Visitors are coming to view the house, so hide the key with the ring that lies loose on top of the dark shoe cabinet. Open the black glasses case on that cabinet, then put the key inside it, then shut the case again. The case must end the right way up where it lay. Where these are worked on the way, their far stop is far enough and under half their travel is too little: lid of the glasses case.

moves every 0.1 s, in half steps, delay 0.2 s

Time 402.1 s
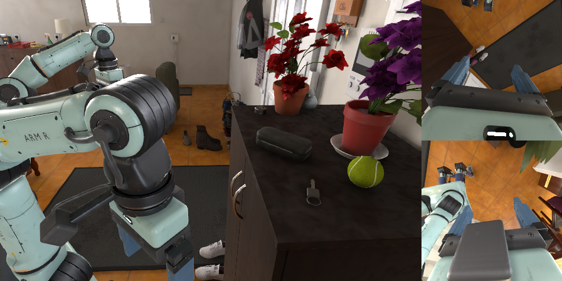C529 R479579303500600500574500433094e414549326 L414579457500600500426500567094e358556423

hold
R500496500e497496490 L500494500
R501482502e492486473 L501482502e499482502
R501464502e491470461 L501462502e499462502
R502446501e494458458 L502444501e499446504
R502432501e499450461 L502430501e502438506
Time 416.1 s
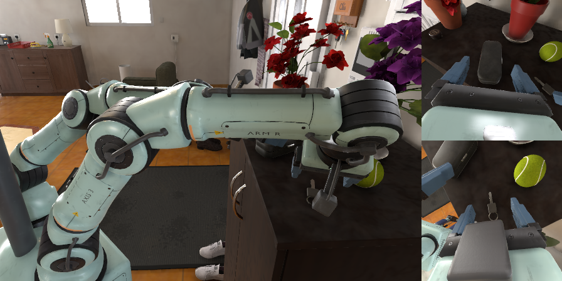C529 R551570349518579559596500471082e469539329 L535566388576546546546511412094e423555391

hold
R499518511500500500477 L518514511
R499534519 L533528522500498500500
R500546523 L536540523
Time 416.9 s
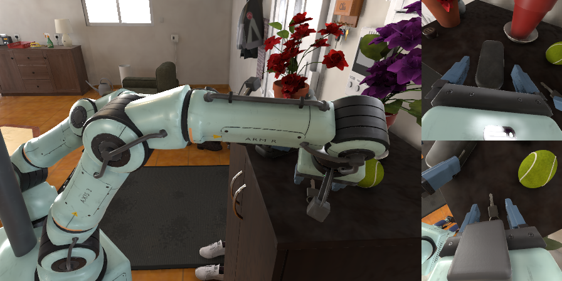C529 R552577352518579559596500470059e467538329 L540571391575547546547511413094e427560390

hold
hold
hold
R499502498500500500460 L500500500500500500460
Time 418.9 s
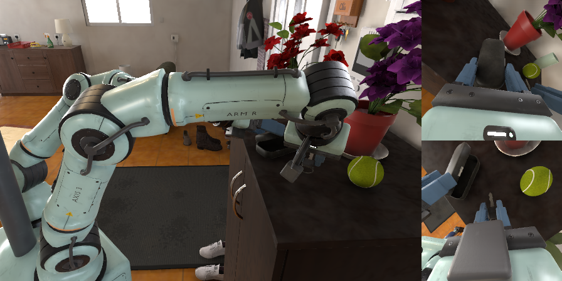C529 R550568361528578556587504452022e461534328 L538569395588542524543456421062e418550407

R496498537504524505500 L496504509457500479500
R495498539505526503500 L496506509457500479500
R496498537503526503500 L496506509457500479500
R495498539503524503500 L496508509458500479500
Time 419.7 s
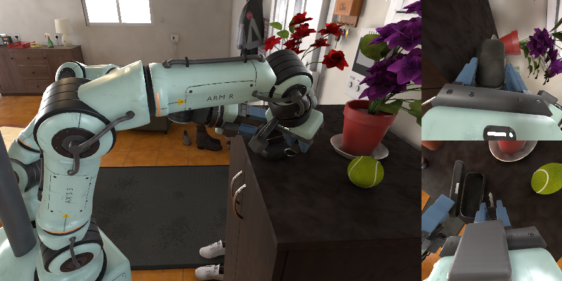C529 R548567374540577550570510429022e454532326 L536568398597524508525415453062e410544417

R492502544503522503500 L496516509458500479500
R493506542503516503500 L496516507458500479500
R495506539502510501500 L498516507461502480500
R495510535 L499516504466502483500
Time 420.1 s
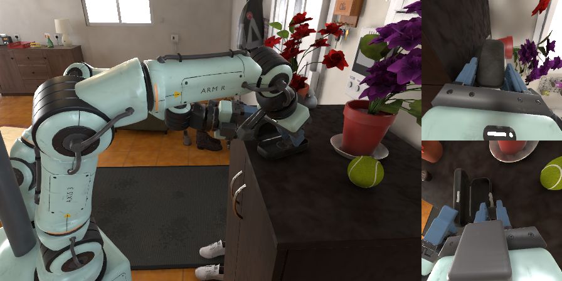C529 R547567382545577545559513420022e452531326 L535568400599512503513404476062e409547426

R495510533 L501516502473502487500
R494510531 L500514500485500492500
R494508529
R498506521
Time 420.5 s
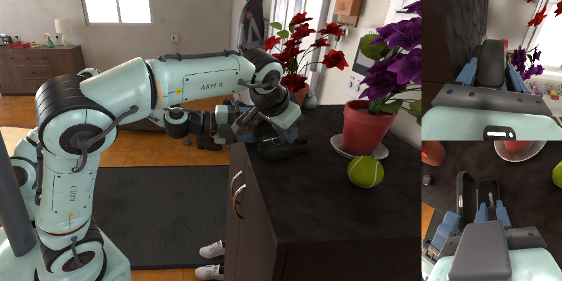C529 R546569388546577545556514419022e453531327 L534569401600503501503400496062e411554435

R499504511501500502500
hold
hold
hold
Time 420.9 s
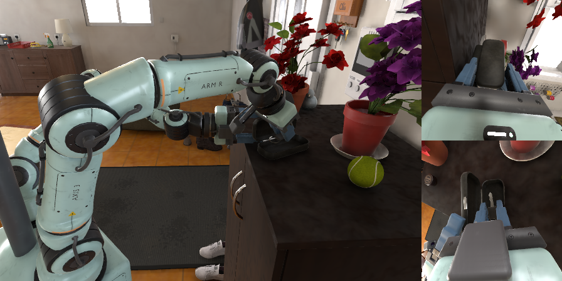C529 R545569391546577545556514419022e454531328 L534569402600501501501400497062e411555436

hold
hold
R504502499
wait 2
L503510497
hold
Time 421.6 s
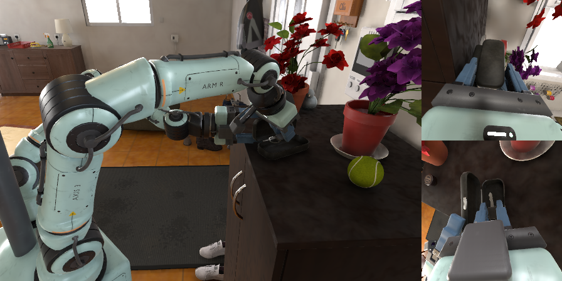C529 R545570391545577545556514419022e454531328 L534569401600501501501400497062e411555436

hold
R501516502500502500500
R502532506500504500500
R500542506
R501538504
R501532502
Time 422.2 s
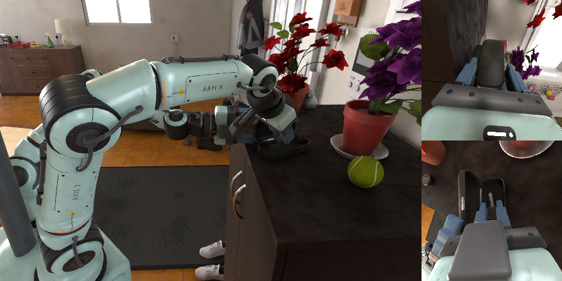C529 R545573391546577544555514418022e454531328 L534569401600501501501400497062e411555436

R502528499
R502520499
hold
hold
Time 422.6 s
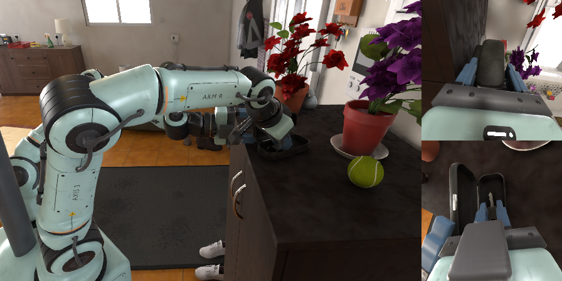C529 R545578392546577544555514418022e454531328 L534569401600501501501400497062e411555436

hold
R500500500500500500514
R500500500500500500506
hold
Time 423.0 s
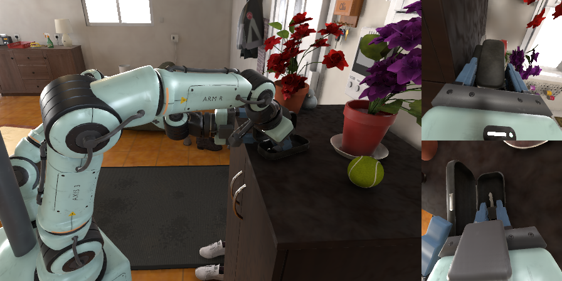C529 R545579392546577544555514418023e454531328 L534569401600501501501400497062e411555436

hold
R502498499
R499478496
R497456490
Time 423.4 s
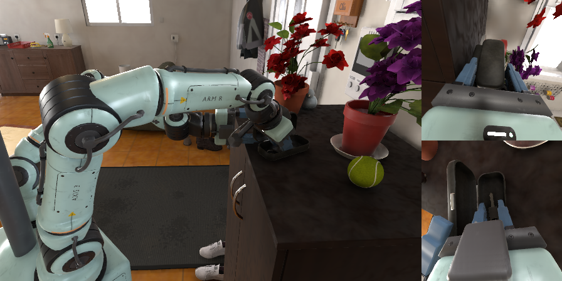C529 R545579392546577544555514418028e454531328 L534569401600501501501400497062e411555436

R497436468
R500434442
R510440412
R519450399 L502510499e504510507
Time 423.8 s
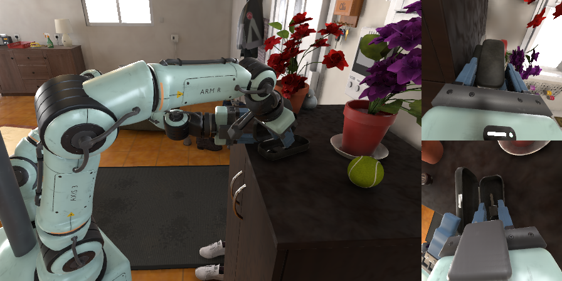C529 R545572389546577544555514418028e453531327 L534569401600501501501400497062e411555436

R517470422 Le508526521
R509484458 Le514544535
Le520560542
R501500498 Le523570543
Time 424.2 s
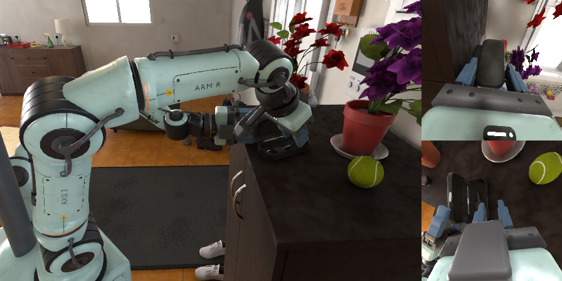C529 R547564374546577544555514418028e450531324 L534569401600501501501400497062e411556437

Le524578541
Le525584536
Le528588532
Le528592525
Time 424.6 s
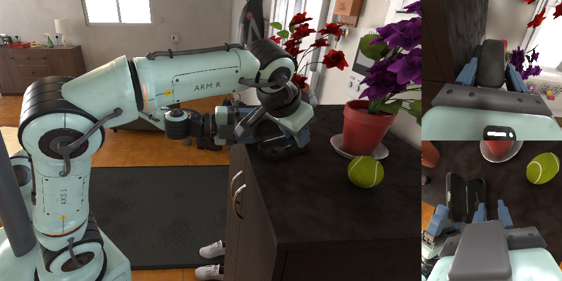C529 R547563374546577544555514418028e450531324 L534569401600501501501400497062e415566443

Le530596518
Le530598510
Le532600501
R501500498 Le529596494
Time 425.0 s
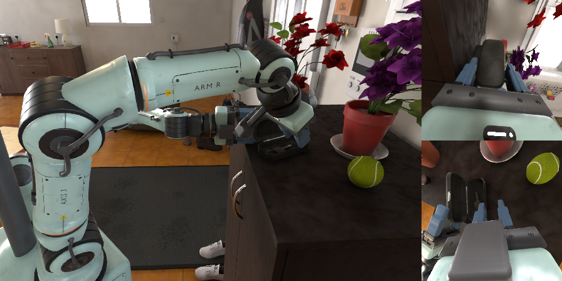C529 R547563374546577544555514418028e450531324 L534569401600501501501400497062e419580448

R518496470 L503506497512500507500
R537490433498500501500 L506502492525500514500
R547488418490502503500 L509500487539500520500
R543490431478504504500 L509500487544500523500
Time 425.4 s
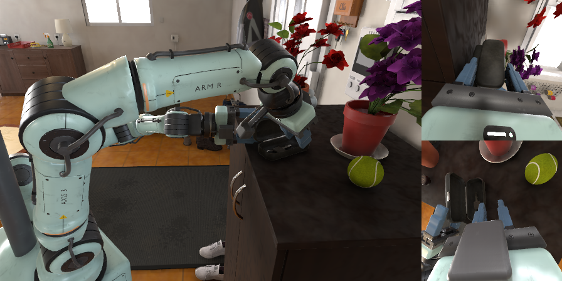C529 R548563372546577544555514418028e450531324 L534569401600503501503400495062e424594447

R529498463467508508500 L509502487545500525500
R519502486459510510500 L509502487543500525500e505442465
R510502499455510511500 L509504487543500525500e507450460
R507502504455510511500 L509504487543500525500e511456457
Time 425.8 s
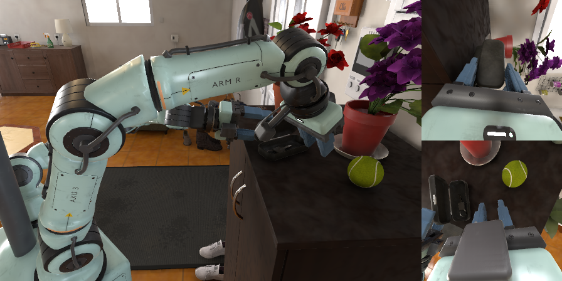C529 R554562361545583533553505415028e456532327 L536568399599515503515405471061e423584444

R507502504456510513500 L509506487543500525500
R505502503456510513500 L509508487543500525500
R506500505456510513500 L509508487543500525500
R506500505456508513500 L509510487543500525500
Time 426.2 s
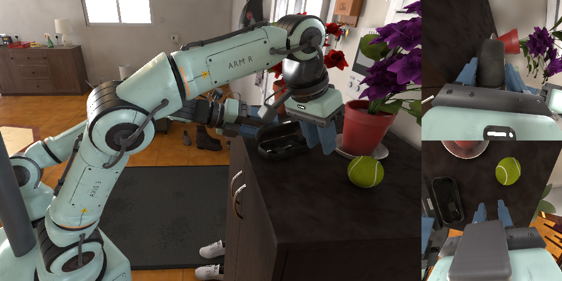C529 R556562361540591508548486413028e464535336 L537567396596526508527418449061e425576437

R503500503467506509500 L509512487543498525500
L509512487543498525500e517484437
R502500499 L509514487543498525500e519490436
L509514489543500525500e519494434
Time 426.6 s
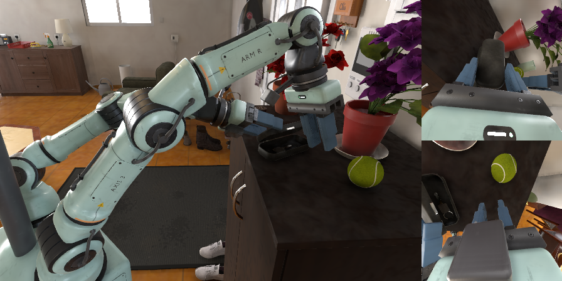C529 R556562362534593485546470416028e473541348 L538568394592536516537437431061e426569428

L509516489543500525500e518494432
L509516489543500525500e517498430
L507518490542500523500e517502429
L507518490542500523500e514504427
